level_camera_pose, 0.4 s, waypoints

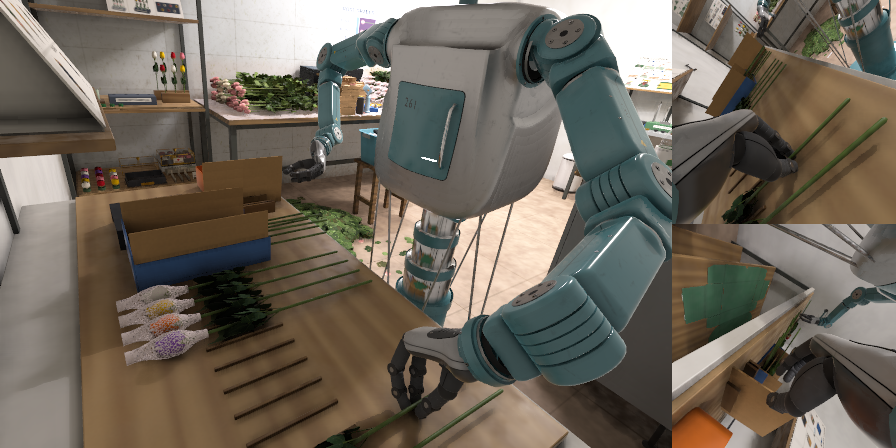R -100 330 988, -81 26 -52, 56 6 -83, 28, tips 15 26 124, 21 68 126, 4 68 126. L 130 391 316, -12 99 -8, 57 0 -82, 1, tips 15 -38 125, 21 -53 126, 4 -55 126. Base. Camera 1219, 3 43 90, 100 -7 0
R475583497419526448556506417028t500500500i500500500m500500500 L533598329488599492557500418001t500500500i500500500m500500500 B500500500

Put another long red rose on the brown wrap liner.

R475583497419526448555505417027 L532594329484598489556500417000t502481493i499513494m500505497 B500501500
